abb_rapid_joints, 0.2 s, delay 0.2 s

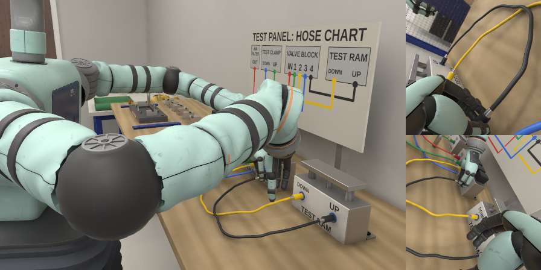R joints 70 65 -53 101 112 -70 10, 525 -169 137, 0 0 -100, 54 84 0, 44, tips 13 11 104, 20 68 105, 5 67 105. L joints 80 52 -79 85 111 -47 -26, 576 110 45, 22 6 -97, -22 98 1, 8, tips 12 -27 106, 20 -47 106, 5 -48 106. Torso joints 258. Base. Camera 334 -733 411, 9 96 -27, 100 -9 0
T_ROB_R: MoveAbsJ [69.7,65.5,-53.3,101.0,112.3,-69.7,9.6], vmax, fine, tool0;
T_ROB_R: g_MoveTo 44.4;
T_ROB_R: Set_thumb [12.7,10.5,104.3];
T_ROB_R: Set_index [20.1,67.6,105.4];
T_ROB_R: Set_middle [5.4,67.3,105.2];
T_ROB_L: MoveAbsJ [80.1,52.3,-78.8,85.3,110.9,-46.8,-26.1], vmax, fine, tool0;
T_ROB_L: g_MoveTo 7.8;
T_ROB_L: Set_thumb [12.2,-26.8,105.6];
T_ROB_L: Set_index [20.4,-46.9,105.7];
T_ROB_L: Set_middle [5.5,-47.7,105.9];
Set_torso [258.2];
Set_base [0.0,0.0,0.0];

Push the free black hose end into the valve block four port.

T_ROB_R: MoveAbsJ [69.7,65.5,-53.3,101.0,112.3,-69.7,9.5], vmax, fine, tool0;
T_ROB_R: g_MoveTo 44.3;
T_ROB_R: Set_thumb [12.6,10.1,104.4];
T_ROB_R: Set_index [19.9,68.0,105.3];
T_ROB_R: Set_middle [5.3,67.6,105.0];
T_ROB_L: MoveAbsJ [79.6,51.0,-76.9,81.1,117.7,-50.9,-29.4], vmax, fine, tool0;
T_ROB_L: g_MoveTo 0.0;
T_ROB_L: Set_thumb [14.3,-51.7,96.5];
T_ROB_L: Set_index [17.6,-35.2,100.8];
T_ROB_L: Set_middle [4.5,-36.5,100.6];
